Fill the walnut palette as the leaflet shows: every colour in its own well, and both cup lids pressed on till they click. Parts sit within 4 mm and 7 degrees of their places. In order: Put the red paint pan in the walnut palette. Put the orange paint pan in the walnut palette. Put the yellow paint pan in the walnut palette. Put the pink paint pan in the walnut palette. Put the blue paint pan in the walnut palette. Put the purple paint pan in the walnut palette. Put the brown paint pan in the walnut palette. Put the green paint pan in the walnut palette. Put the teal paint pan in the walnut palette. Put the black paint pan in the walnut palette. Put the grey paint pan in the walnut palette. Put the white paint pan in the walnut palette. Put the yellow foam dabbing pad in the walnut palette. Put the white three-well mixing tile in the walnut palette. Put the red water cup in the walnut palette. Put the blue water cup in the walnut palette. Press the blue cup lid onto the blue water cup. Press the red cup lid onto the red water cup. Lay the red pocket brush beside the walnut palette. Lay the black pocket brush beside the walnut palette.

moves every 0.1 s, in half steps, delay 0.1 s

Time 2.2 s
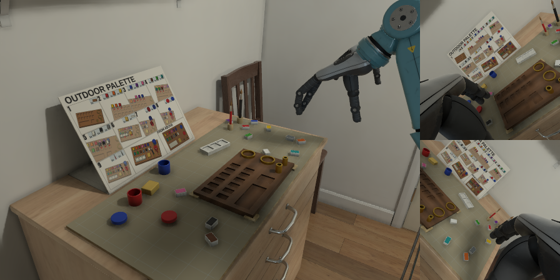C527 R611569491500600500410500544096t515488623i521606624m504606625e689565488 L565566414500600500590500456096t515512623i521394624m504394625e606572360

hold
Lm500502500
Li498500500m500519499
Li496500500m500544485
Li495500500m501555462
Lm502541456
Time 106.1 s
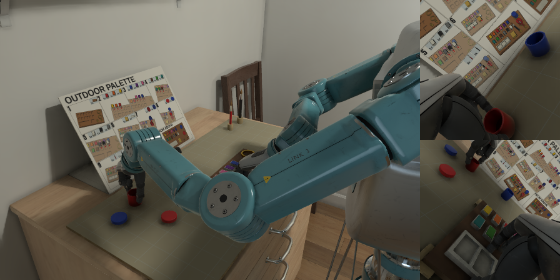C527 R528629428500600500415500553030t515515624i515574625m507545563e580581481 L449629423500600500569500427022t515479624i515429626m507457574e511581351

R497452542501496499500t500498500i500506500 L506490503t500494499i501507499m500500499
R494452574501492499500m500500506 L511480506t501487497i502513496m500500497
R492460593500490500500t500501500m500500506 L525472514t502482496i503519495
R492468599500486500500e538464589 L541472524m500500497
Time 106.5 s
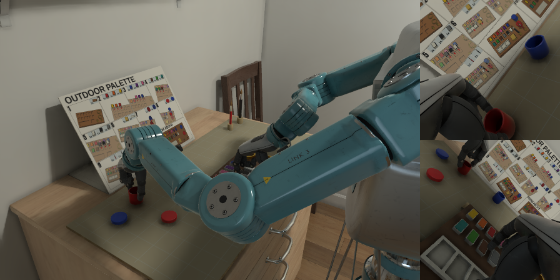C527 R527620436500600501414500551037t515511624i515582626m507544569e581577489 L450627424500600500569500427019t515478624i515431625m507457573e511581350

R493474600500484500500e545462588 L562474534500500497500t501481495i502518495m500500497
R493478600500484500500e552464581 L578474541499500496500m500500497
R492480602500484500500m500500501e558466572 L586478547499500496500m500500497
R492480602500484500500e561466564 L589484549499500496500
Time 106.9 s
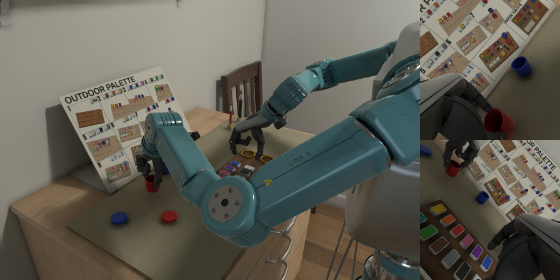C527 R526614458500600501409500541036t515512624i515582626m507544574e591569507 L462621431501600500569499427019t515477624i515431625m507457569e512583350

R492480602499486501500e562470557 L589488549t502482496m500500497
R492484602499486501500e561470549 L589490549499502496500
R492484602500484500500 L591492548m500500497
R492484602500484500500 L591492548499500496500
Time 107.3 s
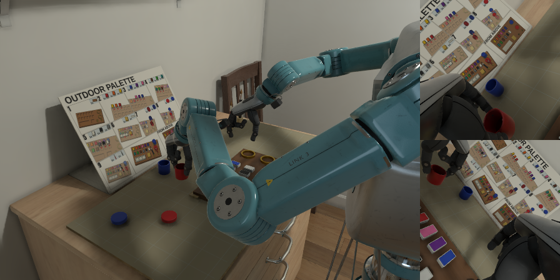C527 R524611479499600500405499531036t515512624i515582626m507544574e604562520 L481618441503600499568497427019t515478624i515432625m507457566e515586355

R492482602500484500500 L591494548
R492482602500484500500 L592496549501500496500m500499499
R493484603500484500500 L592498549500500494500
R493484603500486500500 L589500549e523510554
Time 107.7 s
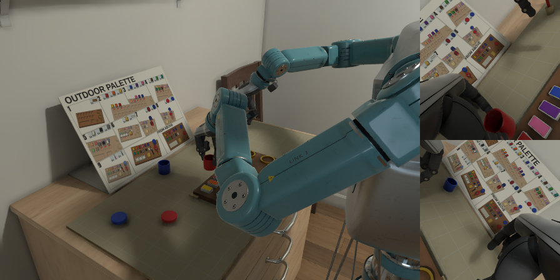C527 R522607501500600500402500519036t515512624i515582626m507544574e613557526 L501617451506600499568495427019t516478624i515432625m507456564e519590364

R492484602500486500500 L589502549499500496500e524508555
R492482602500484500500 L591504548
R492480602500486500500 L591506548
R492482599500490500500 L589506549500502497500
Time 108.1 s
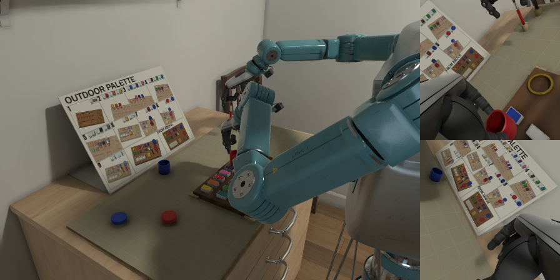C527 R521603523500600500400500508036t515512624i515582626m507544574e617553528 L520617462508600498568493427019t516478624i515432625m507456563e525593376

R493482586 L585508545499500496500
R494484571 L578512541
R497492540 L561516532e521496533
R499498513 L544520524e503488520
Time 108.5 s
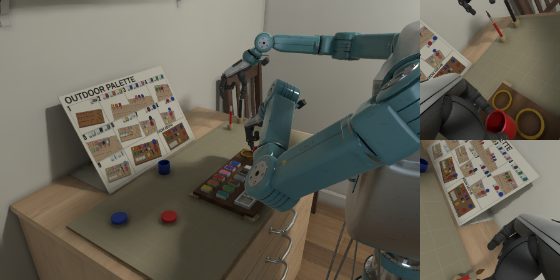C527 R519599541500600499400500504036t515512624i515582626m507544574e613551527 L539619471510599497568491427019t516478624i515432625m507456563e534594387

L523514511e496490510
R500500500 Le499498501
Lt500481495m500499499
hold
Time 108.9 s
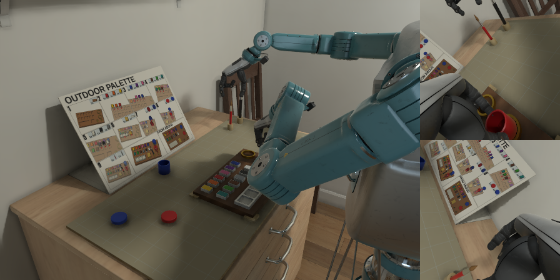C527 R519599543500600500400500504036t515512624i515582626m507544574e612551526 L545622474510599497568491427019t516478624i515432625m507456563e535592390

hold
Ri500501500
Rt500495501i501507501m499501511
Rt500486501i504512501m498510532
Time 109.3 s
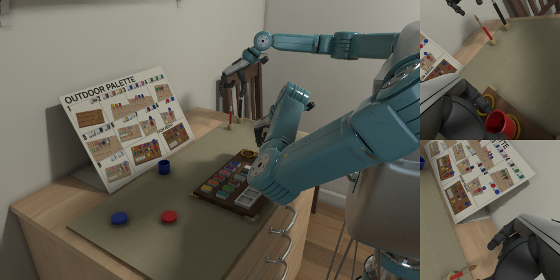C527 R519599543500600500400500504036t515512624i515582626m507544574e612551527 L544622474510599498568491427020t515478624i515431625m507455562e535593390

Rt500480499i507519499m499538547
Rt500482498m501559538
Ri504509499m502544518
Ri502505499m502526502
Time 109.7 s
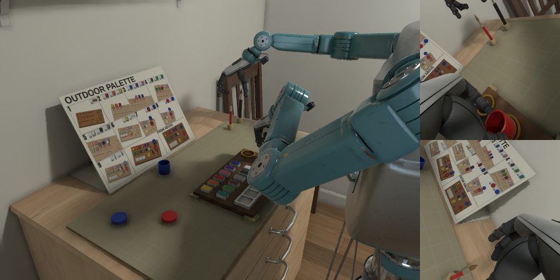C527 R519599543500600500400500504081t515493624i522600625m505577623e612551527 L544622474510599498568491427020t515478624i515431625m507455562e535593390

Rm500512499
Rt500499500
Rm500504500
L499500501
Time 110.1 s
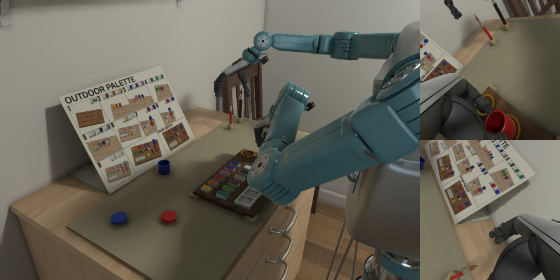C527 R519599543500600500400500504096t515488623i523605624m506605625e612551527 L544622474510599498568491427020t515478624i515431625m507455562e535593390

L497498503503500500500
L497500503506500500500
L497506500
L497510500
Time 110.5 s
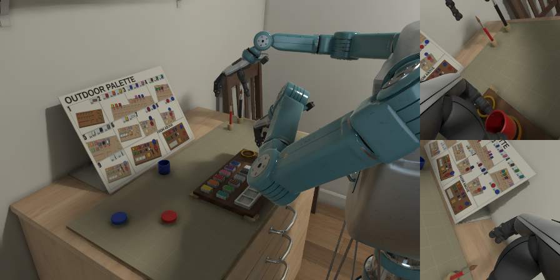C527 R519599543500600500400500504096t515488623i523606624m506606625e612551527 L544622475510599500568493427020t515478624i515432625m507455562e535593390

L496508501
L496506501501500501500
L501504501504500513500
L506504500504500518500
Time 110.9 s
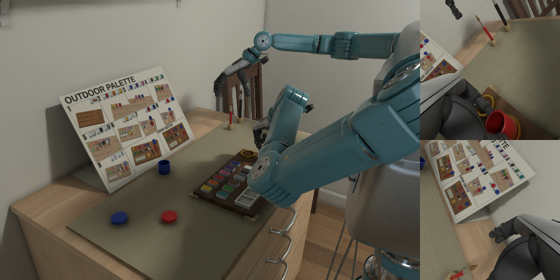C527 R519599543500600500400500504096t515488623i523606624m506606625e612551527 L544623475510599500568493427020t514478624i515432625m507455562e535593389

L506508500503500514500
L501512501501500507500
hold
Lt503480496i503515496
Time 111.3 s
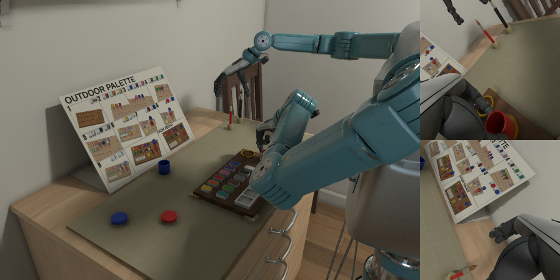C527 R519599543500600500400500504096t515488623i523606624m506606625e612551527 L545624475501600502568501427020t514479624i515433625m507455562e536594388

hold
hold
L493494501499498490500
L492482503497498480500
L493484504497500483500
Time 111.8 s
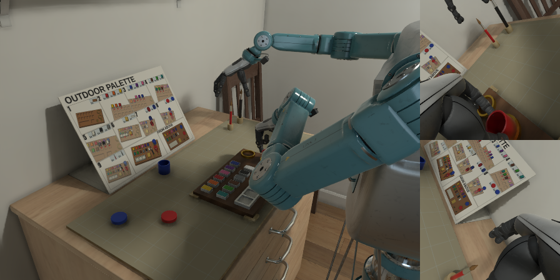C527 R519599543500600500400500504096t515488623i523606624m506606625e612551526 L544624475506600502569497427020t515479624i516432625m507455562e535594389

hold
hold
hold
L503496497497500500500e492492506
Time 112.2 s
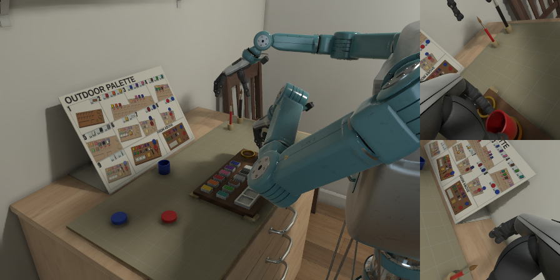C527 R519599543500600500400500504096t515488623i523606624m506606625e612551527 L544622475511599501568493427020t515478624i516432625m507455562e535593389

L504492496e487486507
L503498497497500500500e487486504
L500506500e490490501
L497510500e493496499
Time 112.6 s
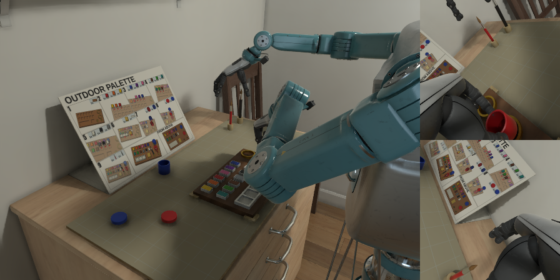C527 R519599543500600500400500504096t515488623i523606624m506606625e612551527 L544621474511599499568492427020t515478624i516432625m507455562e533591390

L496506501
L503504500501500510500
L508502497504500518500
L508506497504500516500
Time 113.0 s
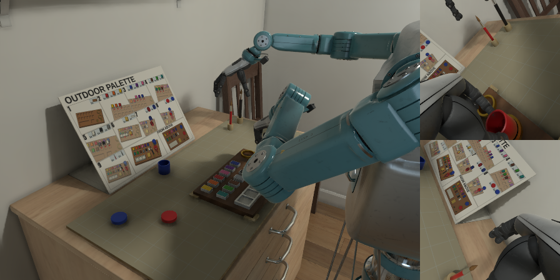C527 R519599543500600500400500504096t515488623i523606624m506606625e612551527 L544623474506600499569495427020t515478624i516432625m507455562e532591390

L504512499501500507500
L500510500500500503500
Lt503481495
hold
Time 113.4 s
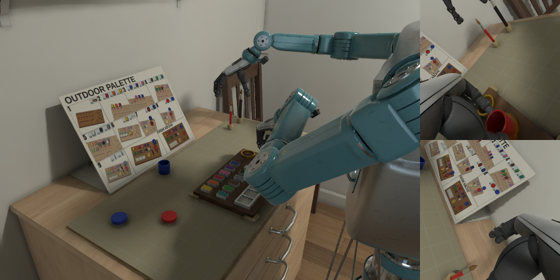C527 R519599543500600500400500504096t515488623i523606624m506606625e612551527 L545624474501600501569500427020t515478624i516432625m507455562e533592390

hold
Rt500507502i500495501m500494500 L501500499t501490498i501509498
Rt500512502i500489501m500489500 L503500497t499500500i500501500
Rt500513501i500488501m500489500 L503500497t499501500i500499500
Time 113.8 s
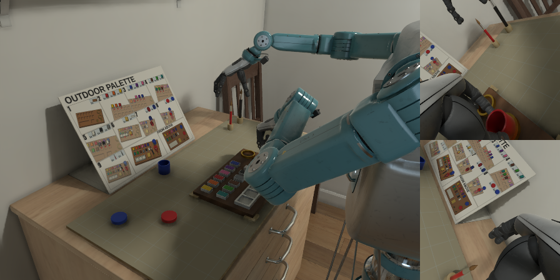C527 R519599543500600500400500504096t515491624i523602625m506603626e612551527 L545624474501600501569500427020t516478624i516431625m507455562e533592390

Rt500511500i500489500m500489500 Lt499502500i500499500
Rt500508499i500490500m500488500 Lt500502500i500499500
Rt500510500i500490500m500488500 L500496500t500503500i500498500
Rt500512500i500490500m500488500 L496480499t500506500i500492500m500501504
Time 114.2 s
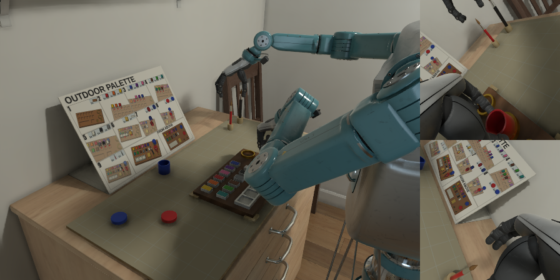C527 R519599543500600500400500504067t515506625i523587626m506588626e612551527 L545624474501600501569500427024t515480624i516429626m507455562e533592389

Rt500511500i500489500m500488500 L484466499t500504500i500493500m500502507
Rt500510500i500489500m500488500 L452466494m500501508
Rt500509500i500488500m500487500 L418474489m500501507
Rt500509500i500494500m500494500 L402484484m499500505
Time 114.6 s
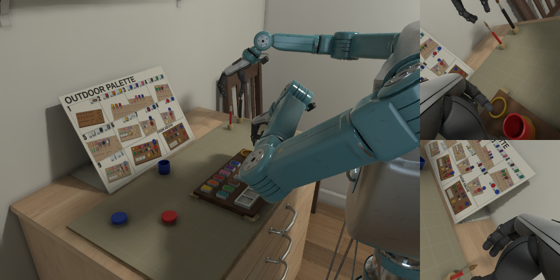C527 R519599543500600500400500504040t515518625i523573626m506573626e612551527 L538618473501600501569500427031t515485624i516422626m507456570e530590389

Rt500509500i500493500m500494500 L400490484e455476466
Rt500502499i500496499m500497499 L401494486
Rt500507498i500492498m500493498 L398496486m500500501
Rt500501500i500498500m500499500 L398498486499500501500
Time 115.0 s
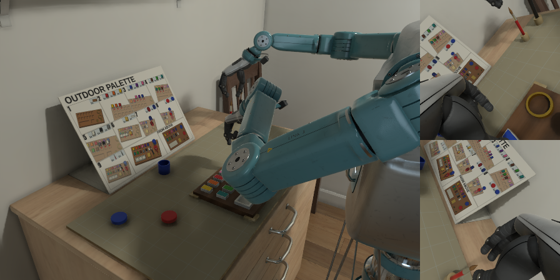C527 R519599543500600500400500504024t515526624i523565625m506565625e612551527 L517616470501600501569500427031t515485624i516421626m506457574e521585382

Rt500507499i500497500m500498500 L398500486
Rt501512497i499496499m500496498 L400502484
Rt500499500i500501500m500501500 L400502484
Ri501504501m500503501 L400504484
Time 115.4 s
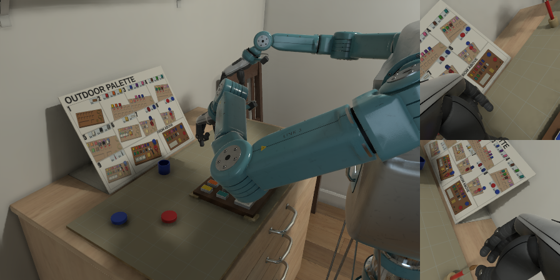C527 R519599543500600500400500504010t516536622i523560624m506561624e612551527 L495616467500600500569500427031t515485624i516421626m506457574e516581377

Rt499493502 L400508484
L401512486
L404514486
L418520489
